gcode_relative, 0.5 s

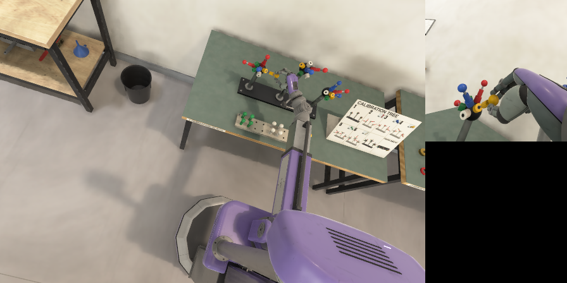R 830 145 1009, 52 62 -58, 61 20 77, 17, tips 14 30 122, 23 62 122, 5 62 122, -8 29 64, -17 31 56. Base. Camera -45 424 1960, 38 -7 -92, 31 -93 20

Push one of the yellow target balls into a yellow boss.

G91 G1 X7.6 Y9.0 Z-7.5 A0.3 B0.5 C0.8 S1.8
